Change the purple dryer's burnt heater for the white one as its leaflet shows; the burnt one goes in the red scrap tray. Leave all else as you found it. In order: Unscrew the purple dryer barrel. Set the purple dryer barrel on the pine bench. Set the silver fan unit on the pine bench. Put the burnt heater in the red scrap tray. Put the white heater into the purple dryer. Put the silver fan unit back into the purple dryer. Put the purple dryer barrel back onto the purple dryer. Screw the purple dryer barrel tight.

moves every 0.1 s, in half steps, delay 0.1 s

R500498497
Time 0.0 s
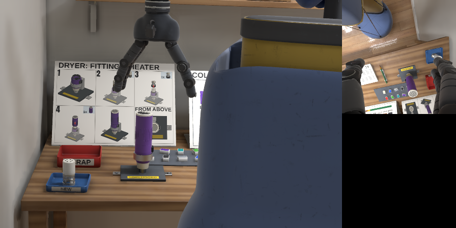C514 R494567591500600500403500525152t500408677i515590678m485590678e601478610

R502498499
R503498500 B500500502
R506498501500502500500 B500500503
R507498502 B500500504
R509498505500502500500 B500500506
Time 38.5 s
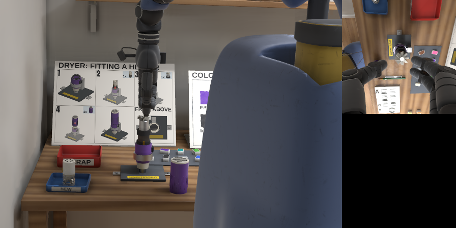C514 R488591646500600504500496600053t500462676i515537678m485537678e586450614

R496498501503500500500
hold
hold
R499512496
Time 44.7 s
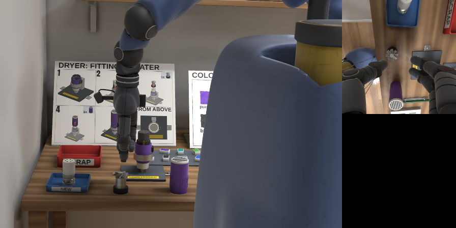C514 R476613618498600506501494600050t500463676i515535678m485535678e567464621

R527446574499502498500e549480506
R527458581497504500500e544490513
R529476583496504498500
R528490578
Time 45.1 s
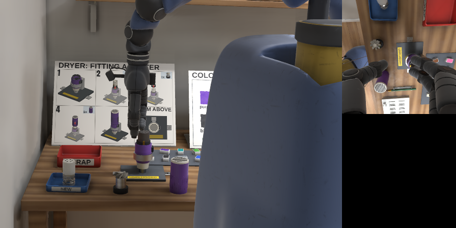C514 R482603635499600503503497600050t500463676i515535678m485535678e578459622

R521496558500502497500
R513498535
R506498513502502499500
hold
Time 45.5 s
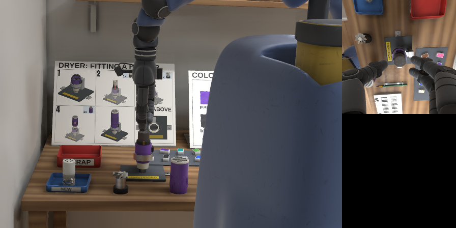C514 R486603646500600502504498600050t500463676i515536678m485535678e583460625

R499498498
hold
R499502498
R499516496
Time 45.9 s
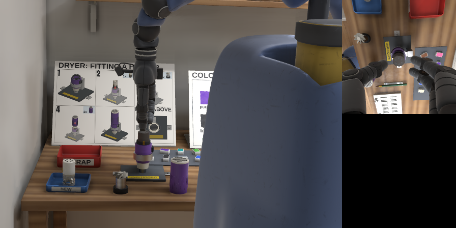C514 R487603647500600503505497600050t500463676i515536678m485535678e583460625

R499532496t500504500i500496500m500496500
R497540497t500512500i500488500m500488500
R499538498m500488500
R500524497t500512500i500488500m500488500
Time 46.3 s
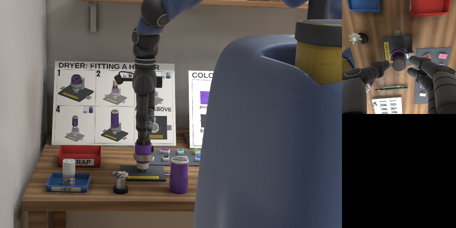C514 R486610647500600503505497600037t500470677i515529678m485529678e581463627

Rt500502499i500498499m500498499
Rt500509497i500494498m500494498
Rt500519492i500488495m500486494
Rt500525489i500482493m500480492
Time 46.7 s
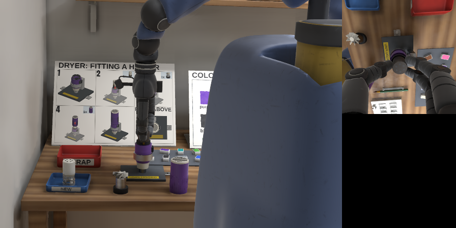C514 R487612647500600503505497600024t500476676i515522677m485523678e580464629

hold
Rt500524490i500483494m500480493
R499494498
R499484498
R499472498
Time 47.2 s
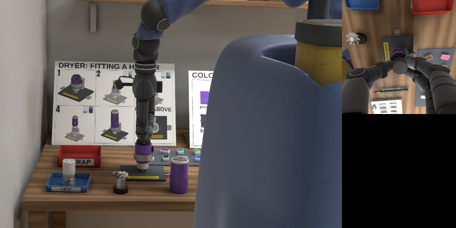C514 R487612647500600503505497600022t500477675i515521677m485522677e580464629

R499462498
R497454497
R497452497
R500452497
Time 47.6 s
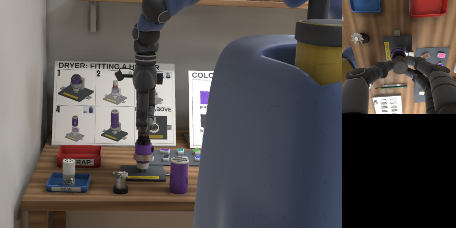C514 R487606647500600503505497600021t500477675i515521677m485522677e582461626

R500458497
R499468498
R499482498
R497492497
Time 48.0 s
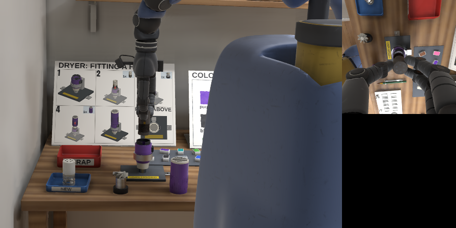C514 R487596647500600503505497600021t500477675i515521677m485522677e585457623

hold
hold
R484498505500508500500
R464500516500518500500e467518507
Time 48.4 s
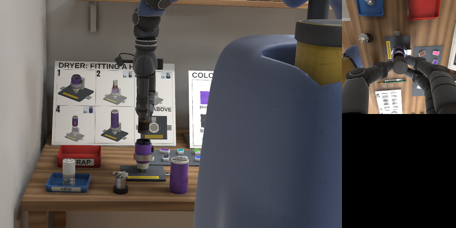C514 R487596647500600503505497600021t500477675i515521677m485522677e585457622

R436506529500532500500e441534510
R414512540500544500500
R404524547500548500500
R404532547500550500500
